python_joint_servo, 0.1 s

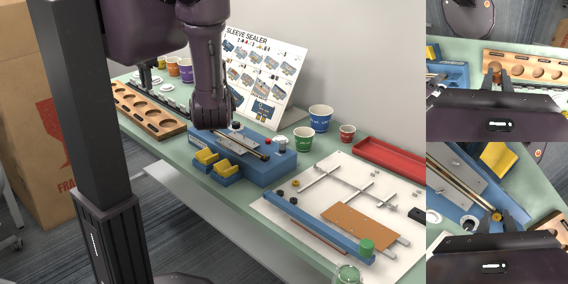R joints 3 -2 -46 84 -14 -88 17, 334 72 82, 0 0 -100, -69 72 0, 29. L joints 53 84 -91 133 -62 -28 129, 248 295 190, 0 0 -100, 5 100 0, 17. Torso joints 947. Base. Camera -479 -870 779, 56 65 -52, 73 -68 -6
right.servo_j([0.050, -0.032, -0.811, 1.474, -0.247, -1.529, 0.295])
right.gripper.move(0.029)
left.servo_j([0.921, 1.465, -1.589, 2.318, -1.091, -0.482, 2.250])
left.gripper.move(0.017)
torso.move(0.947)
base.move(0.000, 0.000, 0.000)

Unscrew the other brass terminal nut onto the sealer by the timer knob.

right.servo_j([0.051, -0.034, -0.809, 1.470, -0.247, -1.528, 0.294])
right.gripper.move(0.000)
left.gripper.move(0.000)
